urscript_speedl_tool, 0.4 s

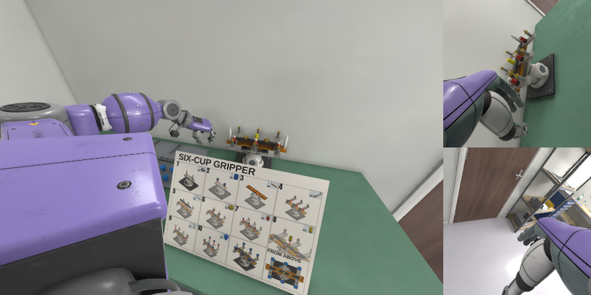R 460 40 -347, 0 100 0, 96 0 29, 96, tips 15 -12 123, 21 106 124, 4 106 125, -13 107 122. L -75 322 586, 1 92 40, -95 14 -28, 26, tips 15 -26 124, 24 -68 125, 6 -67 125, -10 -40 66. Base. Head 63 32. Camera 516, 0 52 85, 100 0 0

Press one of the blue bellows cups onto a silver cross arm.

speedl(in_tool([0.000, 0.000, 0.000, 0.00, 0.00, 0.00]), a=5) # right
rq_move(0) # right
set_thumb([0.000, 0.000, 0.000]) # right
set_index([0.000, 0.000, 0.000]) # right
set_middle([0.000, 0.000, 0.000]) # right
set_ring([0.000, 0.000, 0.000]) # right
speedl(in_tool([-0.037, 0.226, 0.028, 0.04, -0.26, 0.34]), a=5) # left
rq_move(184) # left
set_thumb([0.000, 0.000, 0.000]) # left
set_index([0.000, 0.000, 0.000]) # left
set_middle([0.000, 0.000, 0.000]) # left
set_ring([0.000, 0.000, 0.000]) # left
set_base([0.000, 0.000, 0.000])
set_head([0.00, 0.00])
